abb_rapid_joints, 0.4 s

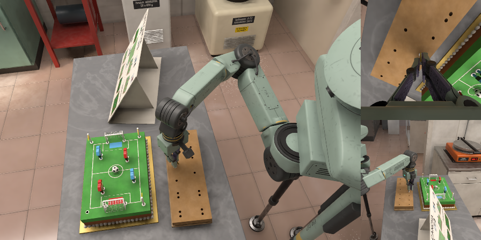R joints 64 107 -69 125 -64 96 -76, 579 21 82, 0 0 -100, 62 78 0, 4. Torso joints 617. Base. Camera 461 481 907, 12 -60 -79, -98 -20 0
MoveAbsJ [64.3,107.4,-69.3,125.3,-63.8,95.7,-76.0], vmax, fine, tool0;
g_MoveTo 4.4;
Set_torso [617.2];
Set_base [0.0,0.0,0.0];

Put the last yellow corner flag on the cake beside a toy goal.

MoveAbsJ [64.1,108.8,-66.8,123.5,-61.4,97.4,-76.2], vmax, fine, tool0;
g_MoveTo 0.5;
